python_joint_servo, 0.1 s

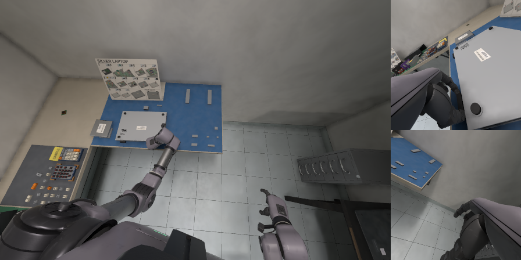R joints -52 28 136 1 -47 27, 231 -330 978, 0 0 -100, 100 0 0, 56, tips 15 -2 124, 25 95 126, 5 44 74, -11 40 66, -27 38 60. L joints 2 -2 72 -36 -92 125, 354 360 829, 6 3 -100, 49 -87 0, 19, tips 15 -22 124, 22 -68 125, 5 -45 62, -12 -43 55, -28 -40 51. Torso joints 623. Base. Head 19 69. Camera 213 18 1710, 34 12 -93, 32 -95 0
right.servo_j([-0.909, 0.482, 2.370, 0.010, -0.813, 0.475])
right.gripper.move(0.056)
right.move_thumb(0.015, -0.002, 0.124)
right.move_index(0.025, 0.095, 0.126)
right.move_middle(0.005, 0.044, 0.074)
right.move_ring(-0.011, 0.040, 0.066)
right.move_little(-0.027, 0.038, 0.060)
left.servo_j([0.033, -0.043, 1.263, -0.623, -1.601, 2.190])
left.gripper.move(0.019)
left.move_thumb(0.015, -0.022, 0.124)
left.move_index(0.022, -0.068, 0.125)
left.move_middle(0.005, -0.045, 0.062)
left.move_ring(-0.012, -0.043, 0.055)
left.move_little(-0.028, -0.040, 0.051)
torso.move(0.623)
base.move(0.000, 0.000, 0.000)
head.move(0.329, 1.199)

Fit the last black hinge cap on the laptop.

right.servo_j([-0.909, 0.483, 2.370, 0.010, -0.813, 0.475])
right.move_thumb(0.015, -0.001, 0.125)
right.move_middle(0.005, 0.043, 0.074)
right.move_little(-0.027, 0.038, 0.059)
left.servo_j([0.041, -0.043, 1.237, -0.623, -1.587, 2.201])
left.gripper.move(0.004)
left.move_thumb(0.020, -0.049, 0.116)
left.move_index(0.020, -0.043, 0.116)
left.move_ring(-0.012, -0.043, 0.056)
left.move_little(-0.027, -0.040, 0.051)
